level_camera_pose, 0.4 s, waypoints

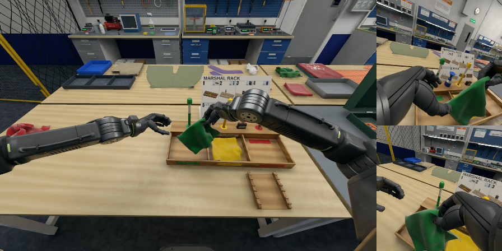R 63 368 380, -51 86 -5, -6 2 100, 0, tips 13 35 104, 17 47 106, 3 48 105, -10 42 102, -23 44 92. L -81 389 379, 85 53 0, 0 0 -100, 47, tips 13 -9 104, 17 -69 105, 3 -69 105, -11 -70 102, -23 -72 92. Base. Head 0 45. Camera 636, 0 71 71, 100 0 0
R516592345449586495494502600000t500500500i500500500m500500500r500500500l500500500 L480597345585553500500500400047t500500500i500500500m500500500r500500500l500500500 B500500500 E500500

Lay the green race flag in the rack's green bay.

Rt501508497i500493498m500498499 L485609347587550500500500400048r500499500
